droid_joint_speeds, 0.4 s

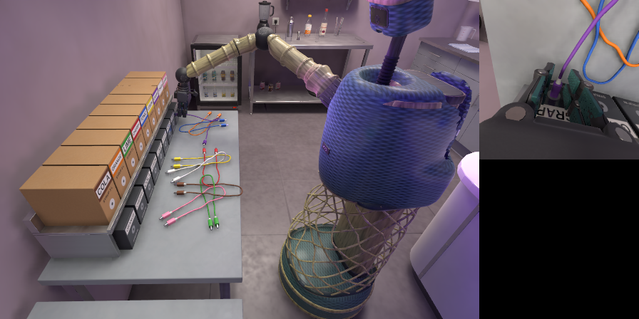R joints 128 58 26 79 -65 -58 13, 799 -660 911, 14 -2 -99, 14 99 0, 28. Torso joints 615. Base. Camera 675 780 1637, -12 -78 -61, -99 15 1

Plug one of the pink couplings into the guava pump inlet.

[0.12, 0.04, 0.00, 0.07, -0.05, -0.10, 0.04, 0.75, -0.002, 0.000, 0.000, 0.000]
